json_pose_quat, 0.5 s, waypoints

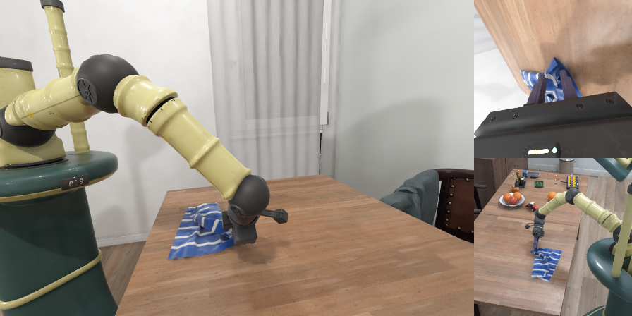R 538 272 34, -50 50 -71, 50 -50 -71, 29. Camera 847 -145 339, -57 80 -21, 82 57 -5
{"arm": {"position": [0.538, 0.272, 0.034], "rotation": [0.353, -0.853, -0.354, 0.148], "gripper": 0.029}}

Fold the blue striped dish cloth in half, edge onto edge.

{"arm": {"position": [0.536, 0.273, 0.031], "rotation": [0.353, -0.854, -0.354, 0.148]}}
